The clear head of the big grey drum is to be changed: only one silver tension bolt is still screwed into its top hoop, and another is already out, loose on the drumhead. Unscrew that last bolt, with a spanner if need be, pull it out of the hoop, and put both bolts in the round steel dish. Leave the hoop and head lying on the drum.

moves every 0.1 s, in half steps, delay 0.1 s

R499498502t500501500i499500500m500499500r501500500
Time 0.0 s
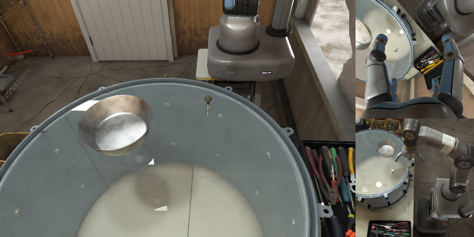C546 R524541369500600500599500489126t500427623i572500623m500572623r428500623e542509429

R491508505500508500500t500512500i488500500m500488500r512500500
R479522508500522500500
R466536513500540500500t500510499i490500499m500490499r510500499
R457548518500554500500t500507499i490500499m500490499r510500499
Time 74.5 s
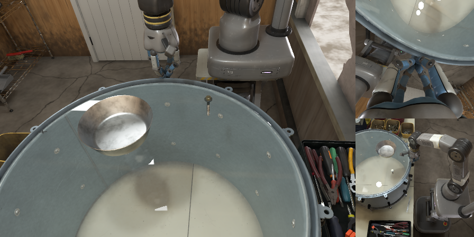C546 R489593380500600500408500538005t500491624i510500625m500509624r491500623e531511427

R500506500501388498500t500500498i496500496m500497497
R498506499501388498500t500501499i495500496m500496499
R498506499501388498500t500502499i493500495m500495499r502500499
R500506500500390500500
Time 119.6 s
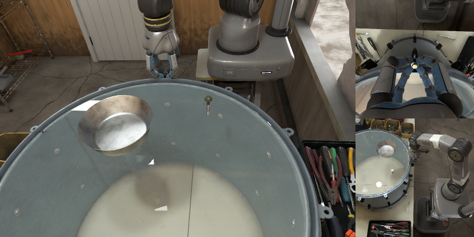C546 R489595380500600500565500424012t500487622i513500622m500513623r487500621e531511427

R500500500t500520487m500470477r528500479
Rt500518488i472500480m500472479r527500481
Ri473500480m500473480r525500482
Rt500517489i474500481m500474481r525500483
R500498500500492500500i475500482r524500484
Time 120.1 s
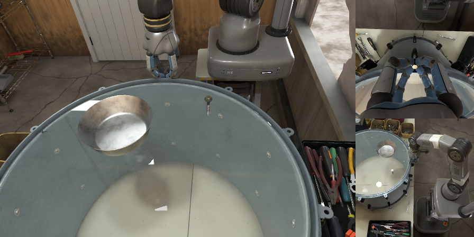C546 R489595380500600500565500424009t500489621i511500622m500511622r489500621e531511427

R500498500500478500500m500475482
R500496500500476500500
R500496500500486500500
R500496500500494500500
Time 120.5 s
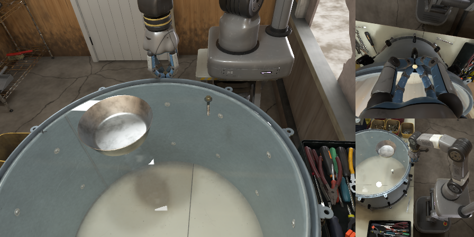C546 R489594380500600500574500432009t500489621i511500622m500512622r489500621e531511427

R500496500t500516490i476500483m500475483r523500485
Rt500513492i480500487m500480487r518500488
R500500500m500482488
Rt500510494i483500488r516500489
R500498500t500509495i483500489m500483489r515500490
R500496500i484500489m500484489r514500490
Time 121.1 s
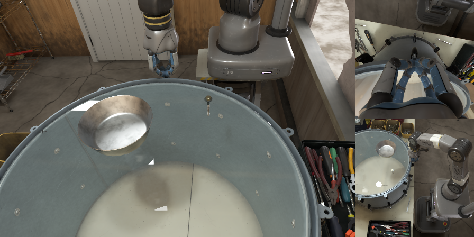C546 R489594380500600500575500434001t500493620i507500620m500507620r493500619e531511427

R500490500t500508495i485500490m500485490r514500491
R500484500i486500491m500486491r513500492
R500478500t500507496i487500492m500487492r511500493
R499470502t500506496i488500492m500488492
R499468502t500507497i488500493m500488493r510500494
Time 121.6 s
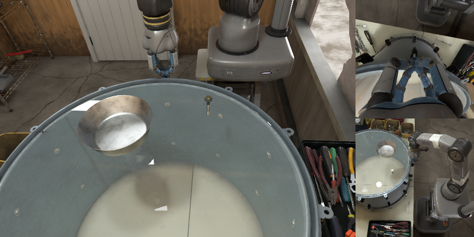C546 R489593380500600501575500434002t500492620i508500621m500507620r493500620e532511428

R501470503499500502500t500505498i488500493m500489493r508500495
R500492504t500495504i505500503m500507504r493500504
hold
R497498501500500500500r495500503
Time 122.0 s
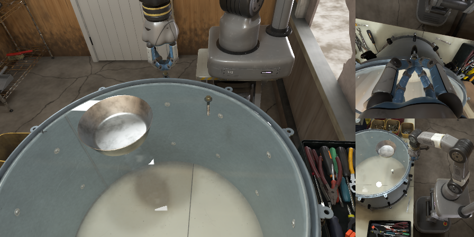C546 R490589380499600500575500434001t500492621i508500621m500507621r493500620e532511429

hold
R501498503t500499500m500501500
hold
hold
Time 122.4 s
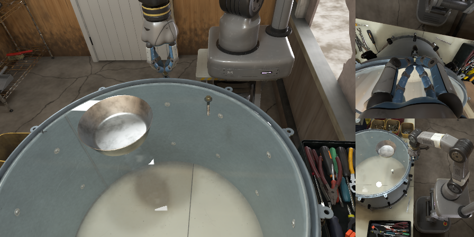C546 R489589380499600500575501434011t500488623i512500623m500512623r488500623e532511429

Rt500504500i496500500m500496500r504500500
hold
Rt500503500i497500500
hold
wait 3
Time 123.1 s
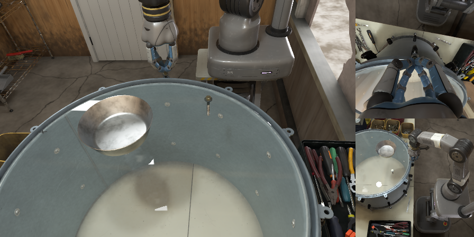C546 R489589380499600500575501434004t500491624i509500624m500509624r491500623e532511429

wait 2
R499500502500546500500
R500500500500590500500
R500500500500606500500
R499500502500606500500
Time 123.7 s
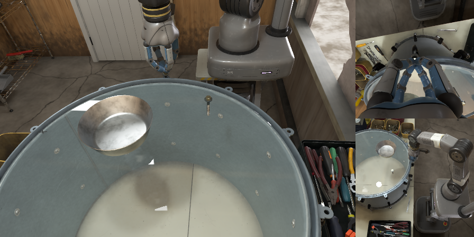C546 R489589380499600500539501408004t500491624i509500624m500509624r491500623e532511428

R499500502500606500500
R501500503500608500500
R501500503498608499500
R499500502498606499500
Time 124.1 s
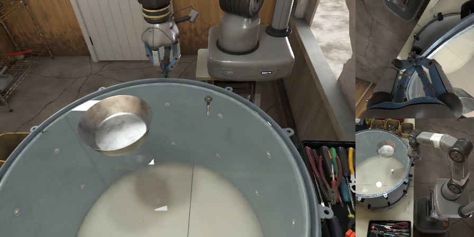C546 R490590380500600501460501408004t500491624i509500624m500509624r491500623e532511428

R499500502500606500500
R499500502500608500500
R499498502500608500500
R499498502500606500500
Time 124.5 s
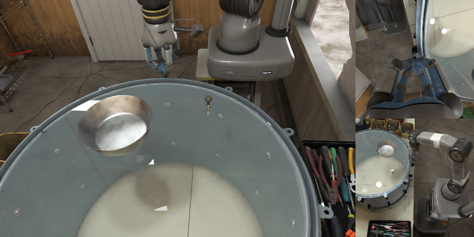C546 R489590380500600501406500467004t500491624i509500624m500509624r491500623e532511428

R499500502500606500500
R499500502500608500500
R499500502500608500500
R499500502500606500500
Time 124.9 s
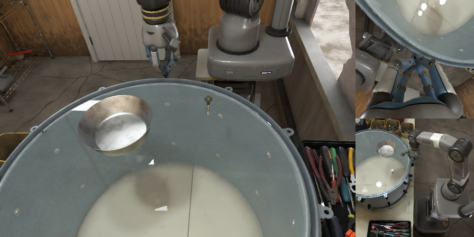C546 R489590380501600501411500546004t500491624i509500624m500509624r491500623e532511428

R501500503500606500500
R501500503499608502500
R499498502499608502500
R499500502500606500500
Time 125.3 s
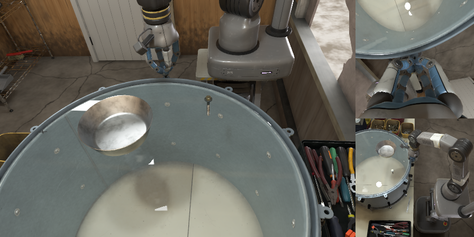C546 R489591380500600500473500596004t500491624i509500624m500509624r491500623e532511428

R499500502500606500500
R499500502500600500500
R500498500500562500500
hold
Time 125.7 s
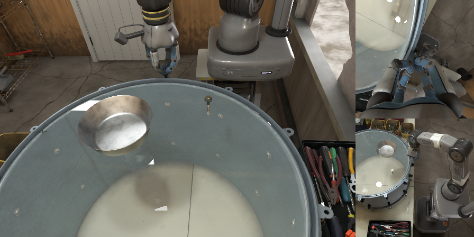C546 R489591380500600500545500589004t500491624i509500624m500509624r491500623e532511428

R501498503500502500500
hold
R499500502
R499508502
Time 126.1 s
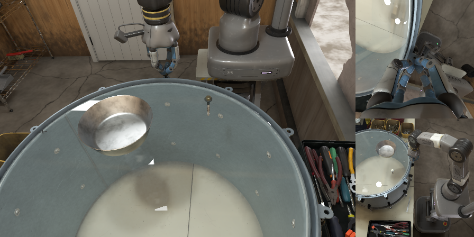C546 R489591380500600500548500588004t500491624i509500624m500509624r491500623e532511428

R499514502500492500500
R499512502500454500500
R498510499500414500500t500501499i498500499
R498510499500394500500m500501502
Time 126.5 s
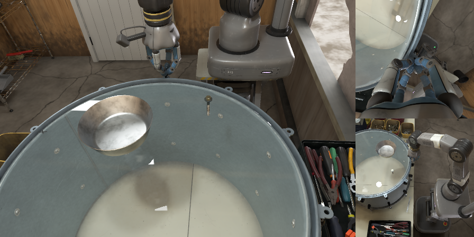C546 R490592380500600500526500597003t500491624i509500624m500508622r491500623e532511428

R498510499500390500500t500502499i497500498m500502502
R498510499501390498500t500503499i496500498m500503503
R498510499501388498500i495500498
R499510497501388498500
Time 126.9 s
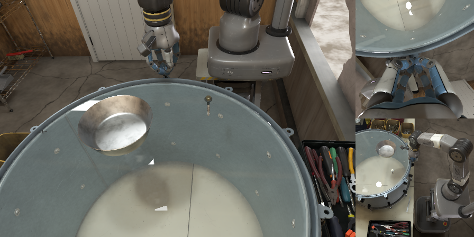C546 R489592380500600500447500585003t500492623i509500623m500508623r491500623e532511428

R499510497500388500500
R498510499501390498500
R499510497501390498500
R501510498501388498500
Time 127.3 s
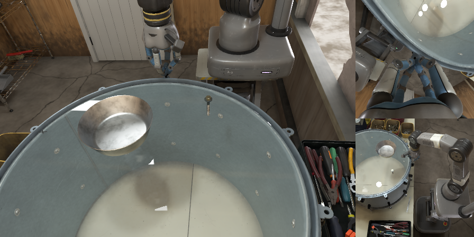C546 R489592380500600500402500518003t500492623i509500623m500508623r491500624e532511428

R500508500501388498500t500499500i501500500m500499498
R499508502500388500500i501500501m500496497r503500499
R499508502500390500500t500498501i502500501m500496496r504500498
R500506500500390500500m500494495r505500497
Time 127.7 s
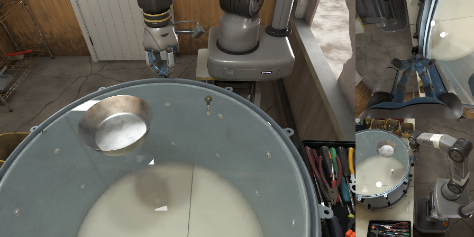C546 R489592380500600500421500439005t500491623i509500623m500510624r490500624e532511428

R500506500502388501500t500500501i501500501m500493495r506500497
R500506500502388501500t500502501i499500501m500493497r507500498
R502504501501390498500
R502504501501390498500
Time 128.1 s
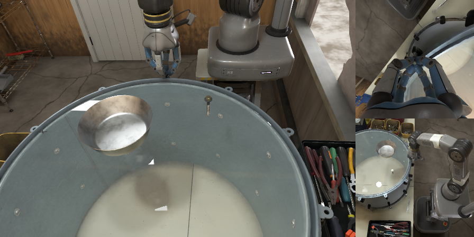C546 R489592380499600500492500400004t500489625i512500625m500507621r491500623e532511428

R501506503500388500500
R501506503500388500500t500505495i494500496m500504504r501500499
R501506503502390501500t500507492r501500498
R499506502502390501500t500507492i494500496r502500497
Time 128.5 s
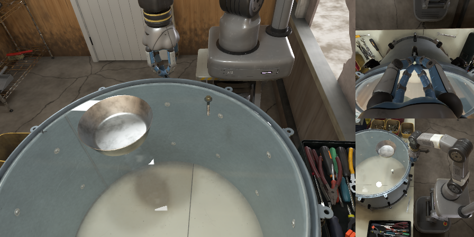C546 R489592380499600499569500427003t500489624i511500625m500506621r491500624e532511428

R499506502501388498500t500508491i492500495m500506505r503500497
R497506501501388498500t500505497i491500494m500508504r503500498
R497504501500390500500t500503502i489500494m500504501r504500499
R499502502500390500500
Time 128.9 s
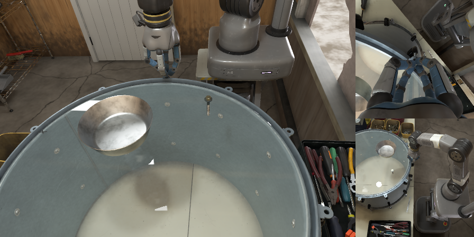C546 R489592380500600500600500502005t500494618i510500623m500513626r490500622e532511428

R500502500500396500500t500496506i499500501m500495497r502500501
R501498498500434500500t500491507r504500500
R503492499500484500500t500487508r506500500
R500492500500542500500t500484507r506500498
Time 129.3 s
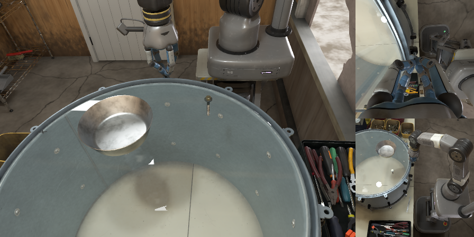C546 R489591380500600499582501557003t500493624i510500624m500510624r490500624e532511428

R499492502500588500500t500491503r502500499
R499494502500606500500t500504497r499500499
R499498502500608500500t500509495
R499498502500608500500t500509495
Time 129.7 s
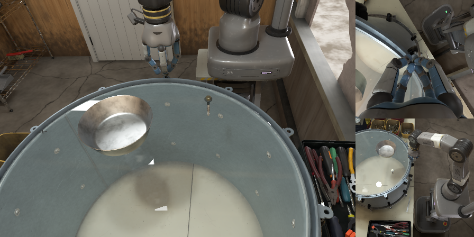C546 R489590380499600500600501497011t500485627i509500624m500509624r493500623e532511428

R499498502498610499500r499500500
R499498502498610499500
R499498502500610500500
R499498502500608500500
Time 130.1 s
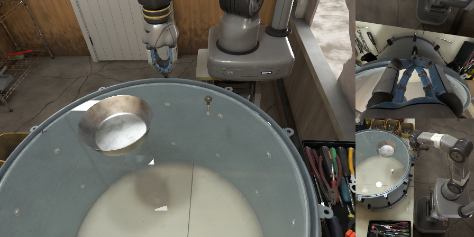C546 R489590380499600500564500424005t500491623i509500624m500509624r492500623e532511428

R499500502500608500500
R499500502500610500500
R500498500500610500500
R499498502498610499500
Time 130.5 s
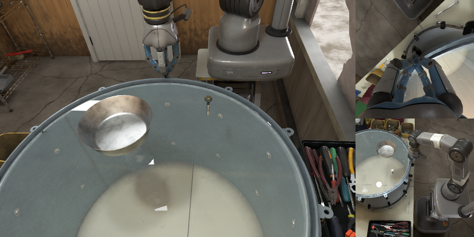C546 R489590380499600501487501401005t500491623i509500624m500509624r491500623e532511428

R499498502498610499500
R501498503500608500500
R501498503500608500500
R499498502500610500500
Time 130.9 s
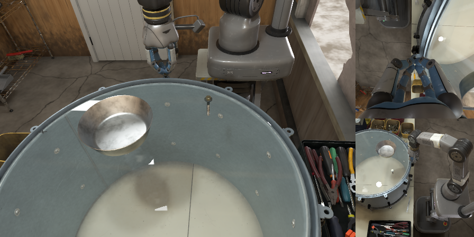C546 R489590380500600501418500443005t500491623i509500624m500509624r491500623e532511428

R499498502500610500500
R499498502498608499500
R499498502498608499500
R499498502500610500500
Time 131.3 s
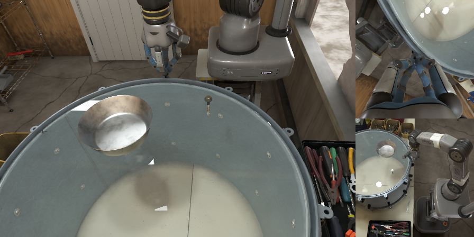C546 R489590380500600500403500522005t500491623i509500624m500509624r491500623e532511428

R499498502500610500500
R499498502500610500500
R499498502500610500500
R501500503500608500500
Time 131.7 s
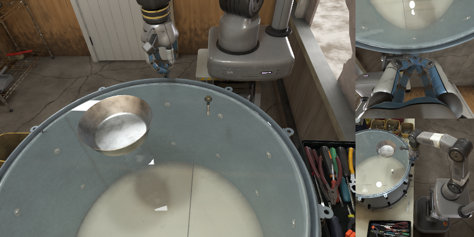C546 R489590380501600500452500588005t500491623i509500624m500509624r491500623e532511428

R501500503500608500500
R500500500500610500500
R500502500500602500500
R499500502500562500500
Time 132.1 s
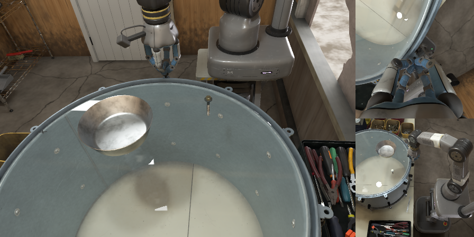C546 R489591380501600500531500595005t500491623i509500624m500509624r491500623e532511428

R499498502500522500500
hold
hold
R499508502
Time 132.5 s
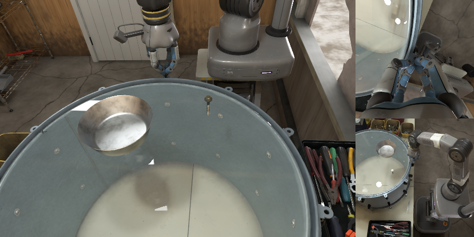C546 R489591380501600500549500587005t500491623i509500624m500509624r491500623e532511428

R499514502500492500500
R501510503500456500500
R499510502500418500500t500502499i499500499m500499500
R500508500500398500500t500503499r501500500
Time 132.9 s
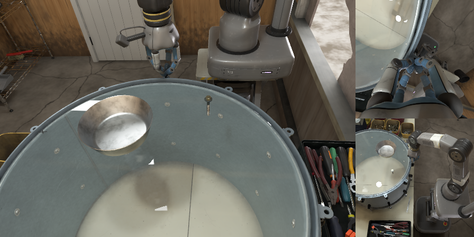C546 R489592380500600499528500596005t500491623i509500623m500509623r491500623e532511428

R500506500500394500500t500504499r502500499
R500506500500396500500i498500500m500497499r503500499
R500506500500394500500t500504499m500496499r504500498
R499506502501394498500m500495498r505500498
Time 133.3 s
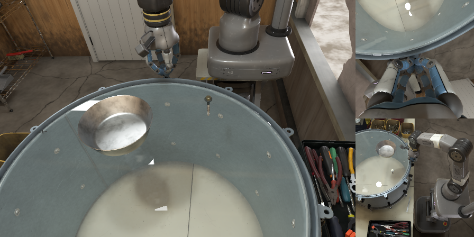C546 R489592380500600500452500587004t500492624i509500623m500509624r491500623e532511428

R499508502501396498500
R500508500500394500500
R500508500500394500500
R500508500503396499500
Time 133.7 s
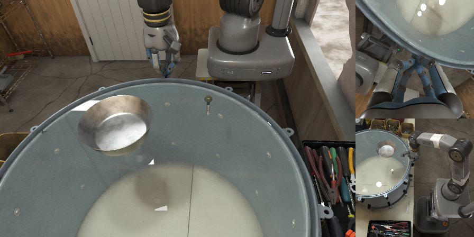C546 R489592380500600500404500527004t500492624i509500623m500509624r491500623e532511428

R500508500503396499500
R500508500501394498500
R499508502500394500500
R500508500500394500500
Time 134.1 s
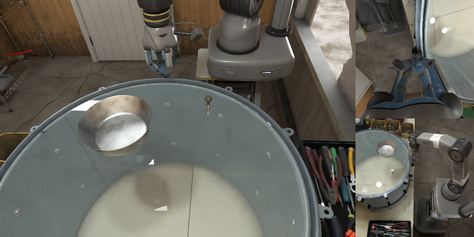C546 R489592380500600500413500450004t500492624i508500623m500509624r491500623e532511427

R500508500501394498500
R500508500501394498500
R500508500500396500500t500500499i500500499m500499500r501500500
R500508500500396500500t500500498m500499499
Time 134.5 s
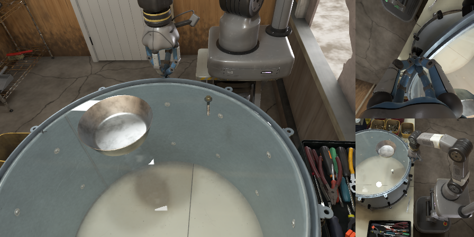C546 R489592380500600500475500403004t500492624i509500623m500509624r491500623e532511428

R500508500502394501500t500500497m500498499r502500499
R500506500502394501500t500501497i499500500m500497498
R500506500501402498500t500503498i498500501r503500498
R499506502501438498500t500504500i497500501m500496498r505500497
